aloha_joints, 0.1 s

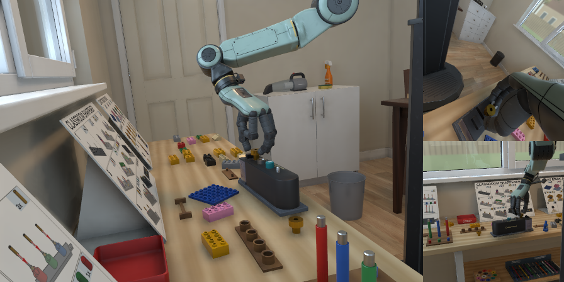R joints 32 25 53 26 -105 -135, 486 -168 118, 0 0 -100, -25 97 0, 38, tips 19 27 148, 31 85 150, 8 85 150, -13 49 79. Torso joints 810. Base. Camera 955 542 325, -42 -88 -21, -89 45 -9
[0.556, 0.444, 0.921, 0.448, -1.834, -2.362, 0.33, 0.019, 0.027, 0.148, 0.031, 0.085, 0.150, 0.008, 0.085, 0.150, -0.013, 0.049, 0.079, 0.810, 0.000, 0.000, 0.000]

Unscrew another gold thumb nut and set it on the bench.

[0.601, 0.375, 1.032, 0.534, -1.775, -2.157, 0.34, 0.020, 0.027, 0.148, 0.031, 0.084, 0.150, 0.008, 0.085, 0.150, -0.013, 0.049, 0.079, 0.810, 0.000, 0.000, 0.000]
